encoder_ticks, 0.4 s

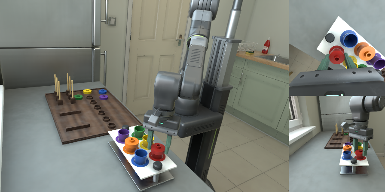R joints -46 40 82 0 58 4, 465 331 93, 0 0 -100, 67 -75 0, 47. Torso joints 455. Base. Camera 836 800 523, -49 -78 -39, -86 50 9
1522,2501,2977,2051,2713,2097,47,455,0,0,2048

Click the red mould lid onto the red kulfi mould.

1521,2500,2979,2050,2712,2098,62,455,0,0,2048
